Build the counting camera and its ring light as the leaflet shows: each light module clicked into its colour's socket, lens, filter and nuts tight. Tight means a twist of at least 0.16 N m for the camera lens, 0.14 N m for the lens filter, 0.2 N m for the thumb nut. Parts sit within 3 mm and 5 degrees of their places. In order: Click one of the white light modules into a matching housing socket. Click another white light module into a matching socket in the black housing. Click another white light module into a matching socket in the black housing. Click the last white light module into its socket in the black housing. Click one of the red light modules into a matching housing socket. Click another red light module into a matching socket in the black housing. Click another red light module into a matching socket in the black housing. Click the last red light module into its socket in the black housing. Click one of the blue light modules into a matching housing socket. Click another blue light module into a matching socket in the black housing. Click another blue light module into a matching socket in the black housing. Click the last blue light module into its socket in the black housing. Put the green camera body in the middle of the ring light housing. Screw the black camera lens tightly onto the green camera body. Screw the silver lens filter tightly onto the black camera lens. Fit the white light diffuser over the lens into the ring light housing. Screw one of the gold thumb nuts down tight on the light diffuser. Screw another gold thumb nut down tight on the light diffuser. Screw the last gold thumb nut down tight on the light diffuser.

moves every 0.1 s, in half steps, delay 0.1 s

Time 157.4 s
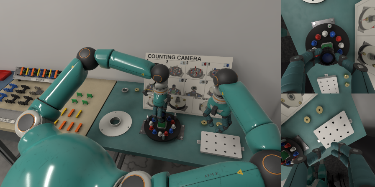C541 R559663383500600500572500430013t500485646i512515646m488515647e564615308 L508672409500600500565500576030t500524645i512478646m488476646e437603430

L501500497501614502500
L499500498499614503500
L499500498498614501500
L499500498500614500500t500486496i500510497m500512497
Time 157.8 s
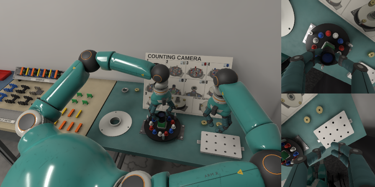C541 R559663383500600500572500430013t500485646i512515646m488515647e564615308 L508672409500600500600500502029t500523645i512478646m488476646e437608432

L497502499500614500500t500485495i500511497m500514496e503514505
L499502498501614502500t500487496i500509497m500512497
L497502499501612502500t500485495i500511497m500513496
L497502499501596502500t500484495
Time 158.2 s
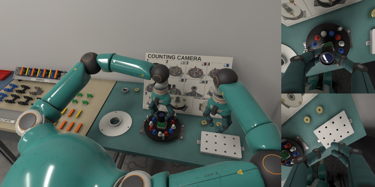C541 R559663383500600500572500430013t500485646i512515646m488515647e564615308 L508672409500600500568500427029t500524645i512478646m488477647e438611433

L498502501501576502500
L498502501499566503500
L498502501498566501500
L498502501500566500500
